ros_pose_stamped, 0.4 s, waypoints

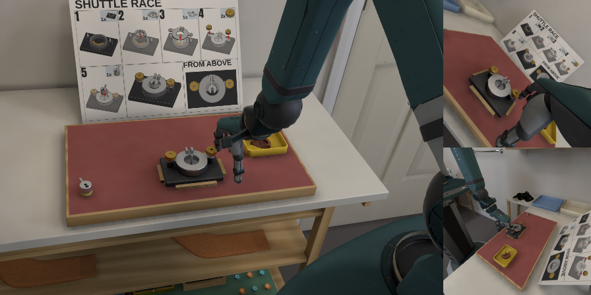R 537 -50 80, 1 0 -100, 99 -14 1, 59, tips 15 -3 125, 14 97 125, 7 44 74. Base. Camera -47 398 689, 63 -47 -62, -53 -84 9
pose: {position: {x: 0.5373, y: -0.0501, z: 0.0798}, orientation: {x: 0.754, y: 0.657, z: 0.003, w: 0.002}}
gripper: {position: 0.0587}
thumb: {thumb_x: 0.0152, thumb_y: -0.0031, thumb_z: 0.1245}
index: {index_x: 0.0138, index_y: 0.0973, index_z: 0.1247}
middle: {middle_x: 0.0067, middle_y: 0.0438, middle_z: 0.0742}
base: {forward: 0.0000, left: 0.0000, turn_left: 0.000}

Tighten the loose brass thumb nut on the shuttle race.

pose: {position: {x: 0.5294, y: -0.0441, z: 0.0797}, orientation: {x: 0.751, y: 0.660, z: 0.003, w: 0.002}}
gripper: {position: 0.0561}
thumb: {thumb_x: 0.0153, thumb_y: -0.0030, thumb_z: 0.1246}
index: {index_x: 0.0167, index_y: 0.0925, index_z: 0.1260}
middle: {middle_x: 0.0063, middle_y: 0.0435, middle_z: 0.0736}
